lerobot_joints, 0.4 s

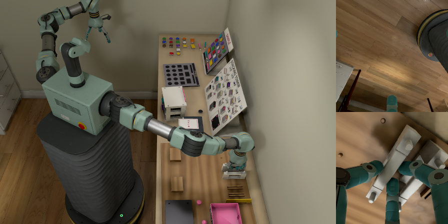R joints 75 96 -101 62 -93 78 -91, 244 -754 65, 7 4 -100, -86 -50 -8, 21, tips 0 -22 147, 16 9 147, -13 8 147. L joints 110 44 -98 75 -120 123 -101, 561 327 309, 0 0 -100, 0 -100 0, 142, tips 0 82 147, 71 -41 147, -71 -41 147. Torso joints 359. Base. Camera -667 -823 1391, 60 31 -74, 48 -88 2
{"right_j1.pos": 75.0, "right_j2.pos": 95.7, "right_j3.pos": -100.8, "right_j4.pos": 62.0, "right_j5.pos": -93.3, "right_j6.pos": 78.0, "right_j7.pos": -90.6, "right_grip.pos": 15, "right_thumb_x.pos": 0.0, "right_thumb_y.pos": -21.8, "right_thumb_z.pos": 146.7, "right_index_x.pos": 15.9, "right_index_y.pos": 9.2, "right_index_z.pos": 147.2, "right_middle_x.pos": -12.9, "right_middle_y.pos": 8.4, "right_middle_z.pos": 147.2, "left_j1.pos": 110.1, "left_j2.pos": 43.7, "left_j3.pos": -98.4, "left_j4.pos": 75.4, "left_j5.pos": -119.9, "left_j6.pos": 122.8, "left_j7.pos": -100.9, "left_grip.pos": 100, "left_thumb_x.pos": 0.0, "left_thumb_y.pos": 82.0, "left_thumb_z.pos": 146.6, "left_index_x.pos": 71.1, "left_index_y.pos": -41.0, "left_index_z.pos": 146.5, "left_middle_x.pos": -71.1, "left_middle_y.pos": -41.0, "left_middle_z.pos": 146.5, "t1.pos": 359.0, "forward.pos": 0.0, "left.pos": 0.0, "turn_left.pos": 0.0}

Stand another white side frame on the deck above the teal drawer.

{"right_j1.pos": 75.6, "right_j2.pos": 99.1, "right_j3.pos": -88.1, "right_j4.pos": 65.7, "right_j5.pos": -106.0, "right_j6.pos": 92.3, "right_j7.pos": -92.6, "right_grip.pos": 0, "right_thumb_x.pos": 0.0, "right_thumb_y.pos": 2.9, "right_thumb_z.pos": 133.7, "right_index_x.pos": -13.3, "right_index_y.pos": -8.0, "right_index_z.pos": 126.0, "right_middle_x.pos": 15.8, "right_middle_y.pos": -9.6, "right_middle_z.pos": 125.4, "left_j1.pos": 110.1, "left_j2.pos": 43.8, "left_j3.pos": -98.4, "left_j4.pos": 75.4, "left_j5.pos": -119.9, "left_j6.pos": 122.8, "left_j7.pos": -100.9, "left_grip.pos": 100, "left_thumb_x.pos": 0.0, "left_thumb_y.pos": 82.0, "left_thumb_z.pos": 146.6, "left_index_x.pos": 71.1, "left_index_y.pos": -41.0, "left_index_z.pos": 146.5, "left_middle_x.pos": -71.1, "left_middle_y.pos": -41.1, "left_middle_z.pos": 146.5, "t1.pos": 359.0, "forward.pos": -0.1, "left.pos": 0.0, "turn_left.pos": 0.0}
